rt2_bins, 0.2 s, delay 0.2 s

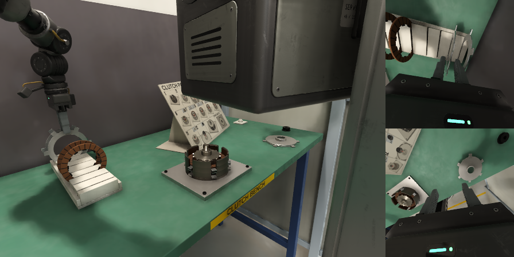R 443 -281 242, 0 0 -100, 0 -100 0, 58. L 613 409 143, 0 0 -100, 95 30 0, 22. Base. Camera -177 302 328, 87 -40 -29, -43 -90 -4

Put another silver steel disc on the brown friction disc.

0 128 128 128 128 128 128 122 128 128 127 128 128 128 203 128 128 128
